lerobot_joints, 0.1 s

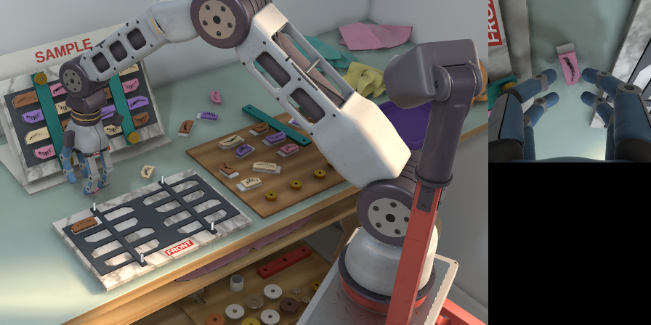R joints 0 47 84 5 48 -167, 943 21 36, 2 7 -100, -96 28 0, 32, tips 18 -24 147, 18 24 147, -18 24 147, -18 -24 147. Torso joints 383. Base. Camera 94 1056 1051, 34 -73 -59, -89 -46 5
{"j1.pos": -0.4, "j2.pos": 46.8, "j3.pos": 84.3, "j4.pos": 5.2, "j5.pos": 47.8, "j6.pos": -166.9, "grip.pos": 25, "thumb_x.pos": 18.4, "thumb_y.pos": -23.9, "thumb_z.pos": 147.0, "index_x.pos": 18.4, "index_y.pos": 23.9, "index_z.pos": 146.7, "middle_x.pos": -18.4, "middle_y.pos": 23.8, "middle_z.pos": 146.6, "ring_x.pos": -18.4, "ring_y.pos": -23.8, "ring_z.pos": 146.5, "t1.pos": 383.1, "forward.pos": 0.0, "left.pos": 0.0, "turn_left.pos": 0.0}

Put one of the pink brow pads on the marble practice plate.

{"j1.pos": -0.5, "j2.pos": 47.8, "j3.pos": 84.7, "j4.pos": 5.3, "j5.pos": 46.3, "j6.pos": -167.0, "grip.pos": 20, "thumb_x.pos": 18.4, "thumb_y.pos": -19.4, "thumb_z.pos": 147.0, "index_x.pos": 18.4, "index_y.pos": 20.4, "index_z.pos": 146.7, "middle_x.pos": -18.4, "middle_y.pos": 20.3, "middle_z.pos": 146.6, "ring_x.pos": -18.4, "ring_y.pos": -20.3, "ring_z.pos": 146.5, "t1.pos": 383.1, "forward.pos": 0.1, "left.pos": 0.1, "turn_left.pos": 0.0}
